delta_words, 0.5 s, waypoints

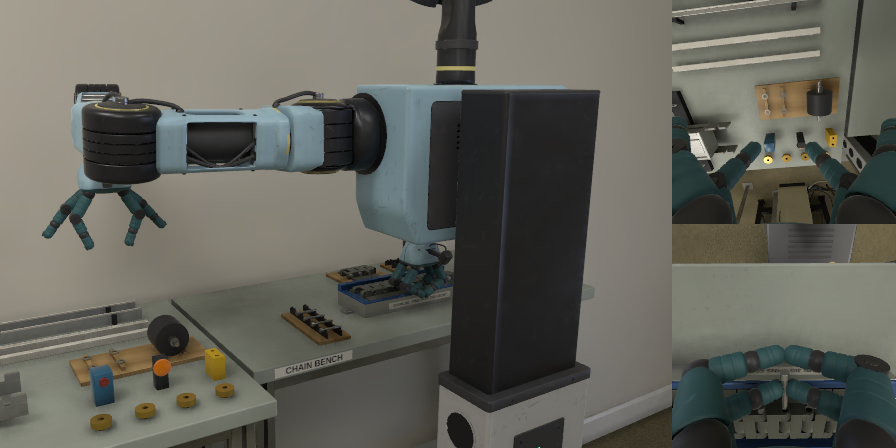R 178 455 1320, -1 100 1, -85 0 -53, 0, tips 19 -6 108, 19 7 108, -19 9 109, -19 -8 109. L -383 262 1068, 0 100 0, 90 0 43, 112, tips 19 92 115, 19 -92 115, -19 -32 131, -19 31 132. Base. Camera 483, 0 22 98, 100 -1 0

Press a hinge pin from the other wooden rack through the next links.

R left 3 down 2 away 4 tipnear 2 cw 1 tipright 2t500500499i500499499m500497498r500503498 L left 1t500500500i500500500m500501500r500500500 B500500500
